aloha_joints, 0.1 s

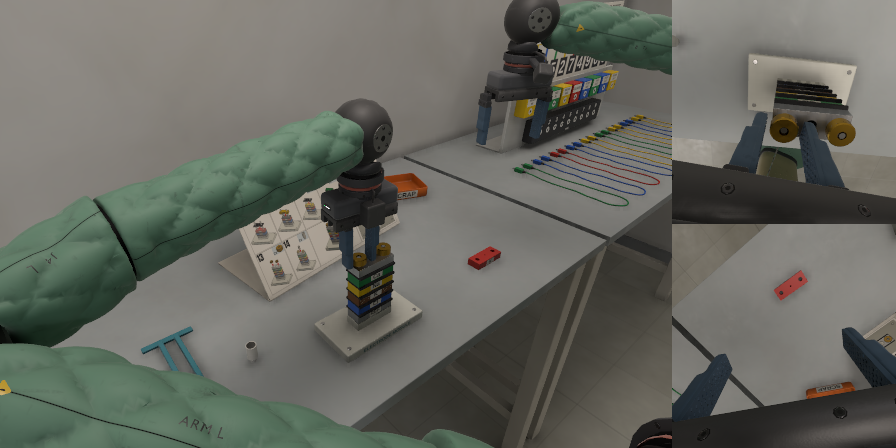R joints 117 33 -88 102 -64 101 -108, 683 -51 282, 0 0 -100, 0 100 0, 110. L joints 132 67 -110 131 115 -95 -103, 529 308 165, 0 0 -100, 26 -97 0, 34. Torso joints 478. Camera -14 489 561, 83 -22 -51, -26 -96 -2
[2.311, 1.175, -1.916, 2.286, 1.998, -1.653, -1.796, 0.31, 2.039, 0.576, -1.531, 1.783, -1.125, 1.766, -1.883, 1.00, 0.478]

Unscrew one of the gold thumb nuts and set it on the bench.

[2.306, 1.179, -1.909, 2.287, 1.993, -1.651, -1.838, 0.31, 2.039, 0.576, -1.531, 1.783, -1.124, 1.766, -1.883, 1.00, 0.478]
